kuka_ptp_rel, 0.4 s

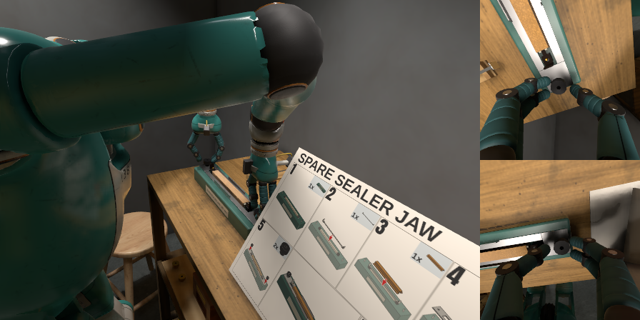R joints 108 40 -106 98 104 -60 159, 437 -62 83, 0 0 -100, 6 -100 0, 30, tips 0 -24 145, 12 23 146, -12 23 147. L joints 70 73 -68 120 -95 82 -133, 379 247 85, 0 0 -100, -96 27 0, 30, tips 0 24 145, 12 -23 146, -12 -23 147. Torso joints 487. Base. Camera 185 -606 486, 31 85 -42, 95 -32 5

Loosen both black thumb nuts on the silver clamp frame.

R: PTP_REL {A1 0.27, A2 -0.11, A3 -0.36, A4 -0.03, A5 0.09, A6 0.16, A7 8.31}
R: GRIP(30.6)
L: PTP_REL {A1 -0.01, A2 0.11, A3 0.03, A4 0.16, A5 -0.05, A6 -0.01, A7 -8.18}
L: GRIP(30.7)
L: SET_index({index_x 0.0, index_y -1.0, index_z 0.0})
